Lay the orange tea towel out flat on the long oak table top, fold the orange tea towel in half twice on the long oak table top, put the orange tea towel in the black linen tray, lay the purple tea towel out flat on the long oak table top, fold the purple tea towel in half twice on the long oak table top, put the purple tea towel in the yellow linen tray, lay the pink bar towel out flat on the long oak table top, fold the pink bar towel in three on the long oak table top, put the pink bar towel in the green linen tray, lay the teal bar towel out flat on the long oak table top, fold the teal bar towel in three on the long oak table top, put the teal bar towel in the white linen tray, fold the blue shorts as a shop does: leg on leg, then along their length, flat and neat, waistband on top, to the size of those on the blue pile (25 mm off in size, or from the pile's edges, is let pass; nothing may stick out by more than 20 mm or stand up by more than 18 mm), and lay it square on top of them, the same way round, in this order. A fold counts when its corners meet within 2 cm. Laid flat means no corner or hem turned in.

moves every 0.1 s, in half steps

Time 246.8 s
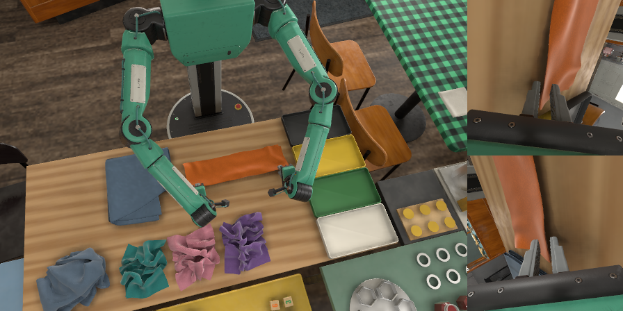C566 R475820350483571569516571431016e426743377 L562819371483571568483430569016e591742417

R503496488 L503494488
hold
L500498504
hold
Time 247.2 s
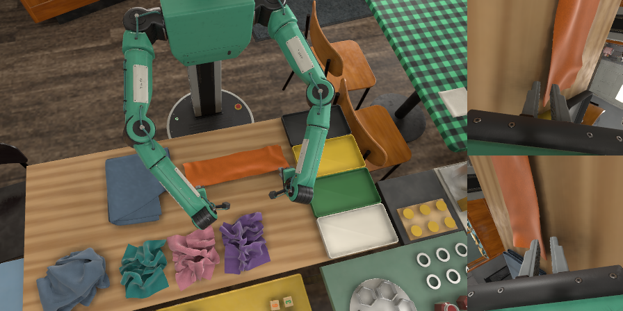C566 R475819349483571569516571431016e428744377 L563819369483571568483430569016e589742416

hold
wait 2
R498496504
hold
R500498504
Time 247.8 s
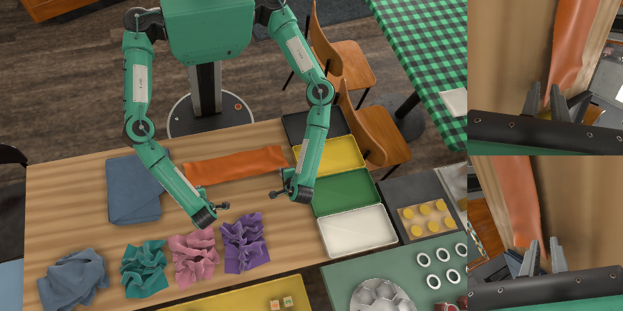C566 R475819349483571569516571431016e428743377 L563819369483571568483430569016e589742416

hold
hold
R497486508488500497540e475474493 L497488508486500497540
R495474514475500493500 L495476512475500493500e556450522
